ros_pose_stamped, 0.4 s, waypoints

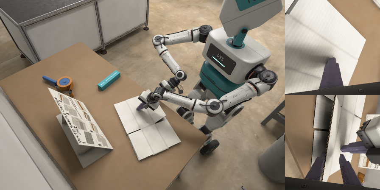R 505 -121 830, 75 -7 -65, 65 -6 76, 40. L 610 -124 805, 29 -39 -87, 50 -71 49, 0. Base. Camera 962 512 1853, -32 -54 -78, -88 48 3
right_pose: {position: {x: 0.5052, y: -0.1215, z: 0.8305}, orientation: {x: 0.671, y: 0.613, z: 0.279, w: 0.309}}
right_gripper: {position: 0.0403}
left_pose: {position: {x: 0.6096, y: -0.1237, z: 0.8051}, orientation: {x: 0.922, y: 0.295, z: 0.084, w: 0.238}}
left_gripper: {position: 0.0000}
base: {forward: 0.0000, left: 0.0000, turn_left: 0.000}

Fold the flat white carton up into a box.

right_pose: {position: {x: 0.5091, y: -0.1219, z: 0.8308}, orientation: {x: 0.670, y: 0.612, z: 0.283, w: 0.311}}
right_gripper: {position: 0.0399}
left_pose: {position: {x: 0.6054, y: -0.1224, z: 0.7940}, orientation: {x: 0.922, y: 0.301, z: 0.076, w: 0.231}}
